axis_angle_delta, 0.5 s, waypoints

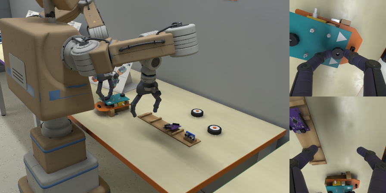R 298 -237 104, 2 14 -99, -98 17 0, 80, tips 0 -49 146, 0 48 147. L 280 47 81, 1 0 -100, -96 -27 0, 19, tips 0 18 146, 0 -18 146. Base. Camera -373 -1062 613, 58 72 -38, 78 -63 1

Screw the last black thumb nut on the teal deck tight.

right position: 0.0 0.0 0.0; rotation: 0.00 -0.71 0.71 0.4; gripper: 8.0; thumb: 0.0 0.0 0.0; index: 0.0 0.0 0.0
left position: 0.0 0.0 0.0; rotation: 0.00 0.01 -1.00 17.4; gripper: 2.7; thumb: 0.0 0.5 0.0; index: 0.0 -0.5 0.0
base: 0.0 0.0 0.0
